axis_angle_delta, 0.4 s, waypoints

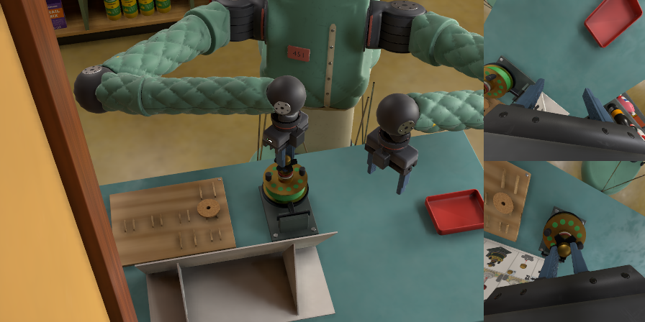R 624 -26 167, 0 0 -100, -83 56 0, 24. L 689 214 203, 0 0 -100, 62 79 0, 75. Camera 1808 104 1514, -65 -13 -75, -16 99 -4

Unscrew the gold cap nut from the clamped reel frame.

right position: -0.1 0.0 0.4; rotation: -0.01 0.01 1.00 5.9; gripper: 0.0
left position: 0.0 0.0 0.0; rotation: 0.80 -0.19 0.57 0.1
